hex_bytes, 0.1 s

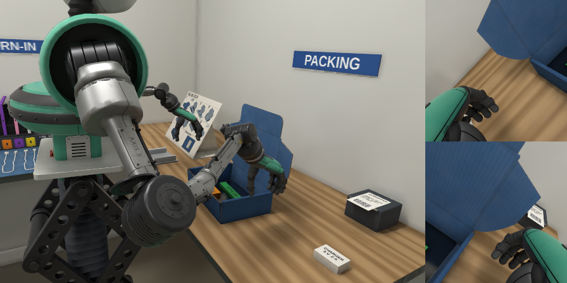R 159 393 803, -2 99 11, 88 -4 47, 53, tips 15 13 124, 21 81 126, 5 81 126, -13 81 122, -28 83 109. L -90 372 1221, 0 100 0, -97 0 -26, 73, tips 15 -3 125, 21 -91 125, 4 -91 126, -12 -91 122, -27 -93 108. Base. Camera 524, 1 30 95, 100 -4 0

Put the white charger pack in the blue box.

6DB8447E180880B7F16CD8008008008008008008008008008008008008008008008008008008008008003C7800800800800800800800800800800800800800800800800800800
